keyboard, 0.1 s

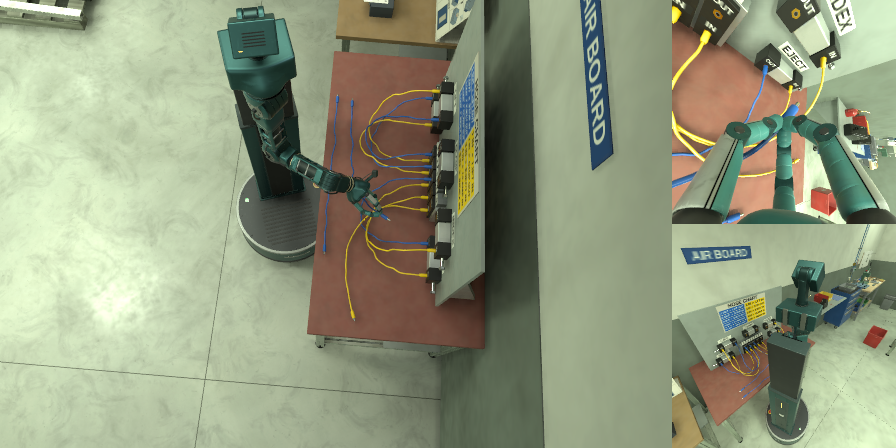R 209 1890 650, 70 49 -52, -32 -44 -84, 0, tips 0 -9 153, 5 3 152, -9 5 154. Base. Camera 2122, 3 95 30, 100 -3 0

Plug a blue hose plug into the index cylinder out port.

> d9 r3 s1 q2 x1
